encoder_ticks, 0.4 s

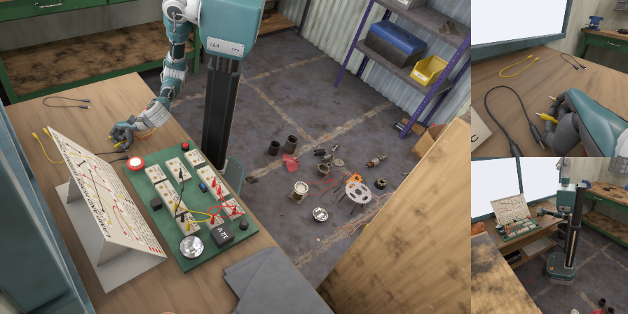R joints -12 5 -5 115 -43 -98 122, 377 -300 776, 44 -21 -88, -43 -90 0, 0, tips 18 36 106, 19 57 108, 7 45 63, -10 42 56, -22 42 51. Torso joints 724. Base. Camera 1211 182 1791, -67 -3 -74, -19 97 14
1912,2102,1996,3358,1563,931,3441,0,18,36,106,19,57,108,7,45,63,-10,42,56,-22,42,51,724,0,0,2048

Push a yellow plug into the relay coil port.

1932,2123,2006,3435,1604,869,3311,0,19,39,105,19,52,105,7,45,63,-10,43,56,-21,41,51,724,0,0,2048
